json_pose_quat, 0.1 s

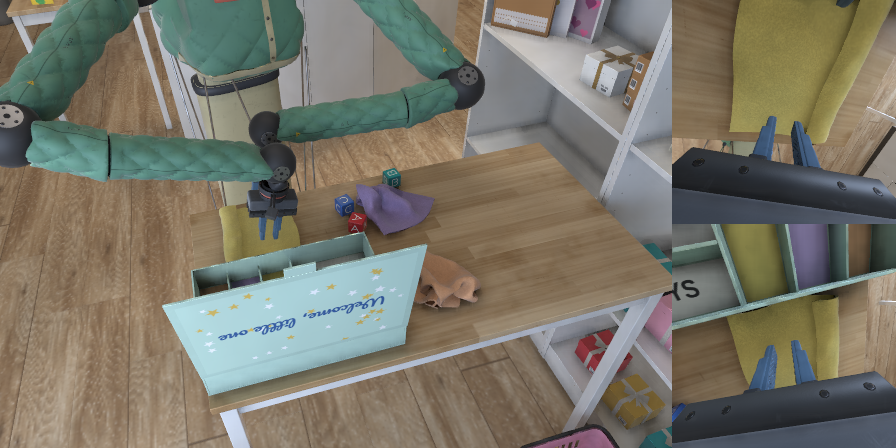R 570 -136 72, -3 -21 -98, -15 -97 21, 22. L 431 -110 68, -3 -21 -98, -15 -97 21, 22. Base. Camera 1492 -336 962, -67 28 -68, 42 91 -4
{"right": {"position": [0.570, -0.136, 0.072], "rotation": [0.105, 0.991, -0.077, -0.008], "gripper": 0.022}, "left": {"position": [0.431, -0.110, 0.068], "rotation": [0.105, 0.992, -0.075, -0.008], "gripper": 0.022}, "base": [0.000, 0.000, 0.000]}

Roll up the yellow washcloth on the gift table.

{"right": {"position": [0.568, -0.154, 0.073], "rotation": [0.028, 0.997, -0.078, -0.003], "gripper": 0.030}, "left": {"position": [0.429, -0.127, 0.069], "rotation": [0.023, 0.997, -0.076, -0.003], "gripper": 0.030}}
